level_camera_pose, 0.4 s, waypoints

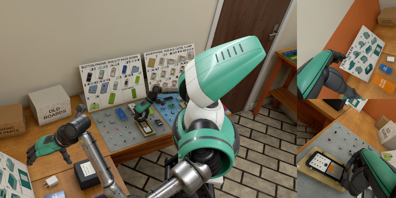R 85 1249 1262, 2 100 -9, -88 -3 -47, 1, tips 18 34 106, 18 57 108, 7 43 67, -10 41 60, -22 41 54. L -242 805 600, 0 100 0, 100 0 -9, 96, tips 15 12 123, 21 -106 124, 4 -106 125, -13 -107 122, -28 -104 102. Base. Camera 2098, 7 64 76, 99 -11 0
R521812566502600491412497453001t500500500i500500500m500500500r500500500l500500500 L439701400500600500600500491096t500500500i500500500m500500500r500500500l500500500 B500500500

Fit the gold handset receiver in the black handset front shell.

R522814567502600491412498453000t500503499i500498499
